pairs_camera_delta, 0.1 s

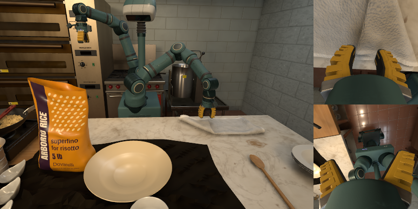R -483 -410 1150, -2 93 36, -8 -36 93, 87. L 301 67 1050, -2 93 36, -100 -2 1, 42. Camera 490, 2 -93 -36

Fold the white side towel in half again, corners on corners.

R: position x=+0 y=+0 z=+0 | L: position x=-1 y=+17 z=+6 rotation rx=+0.0 ry=+0.9 rz=+0.4 grip=-1
